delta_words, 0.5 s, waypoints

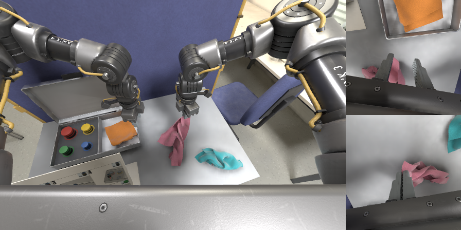R 59 517 343, 0 100 0, 45 0 -89, 2. L -159 498 306, -1 100 0, 5 0 100, 40. Base. Head 0 56. Camera 669, 0 83 56, 100 0 0

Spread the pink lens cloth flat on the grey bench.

R close 2 L right 37 down 33 near 14 ccw 17 B500500500
